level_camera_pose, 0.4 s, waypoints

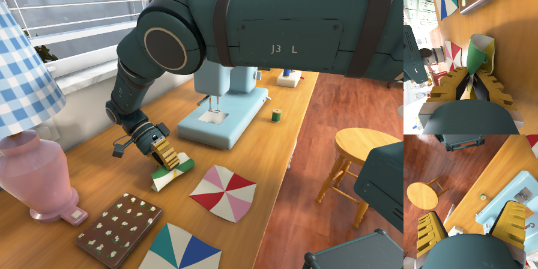R 338 88 603, 0 100 0, -96 0 -28, 87. L -93 370 431, 63 61 -48, -41 79 46, 1. Camera 402, -2 54 84, 100 4 0
R585522401500600500404500472087 L477592358563561452459579546001

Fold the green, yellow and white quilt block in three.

L479593356561561450461579547001
